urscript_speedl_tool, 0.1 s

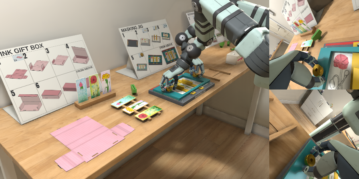R 322 483 1204, 0 100 0, 70 0 -71, 36, tips 13 15 104, 20 63 105, 5 64 105, -8 34 55. L 159 483 1032, 0 100 0, 97 0 25, 36, tips 13 -15 104, 20 -63 105, 6 -63 105, -8 -34 56. Base. Camera 531, 0 43 90, 100 0 0

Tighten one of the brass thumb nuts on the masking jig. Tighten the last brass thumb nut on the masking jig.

speedl(in_tool([0.000, 0.000, 0.000, 0.00, 0.00, 0.00]), a=5) # right
rq_move(141) # right
set_thumb([0.000, 0.000, 0.000]) # right
set_index([0.000, 0.000, 0.000]) # right
set_middle([0.000, 0.000, 0.000]) # right
set_ring([0.000, 0.000, 0.000]) # right
speedl(in_tool([-0.004, 0.001, -0.007, 0.00, 0.02, -0.04]), a=5) # left
rq_move(142) # left
set_thumb([0.000, 0.000, 0.000]) # left
set_index([0.000, 0.000, 0.000]) # left
set_middle([0.000, 0.000, 0.000]) # left
set_ring([0.000, 0.000, 0.000]) # left
set_base([0.000, 0.000, 0.00])
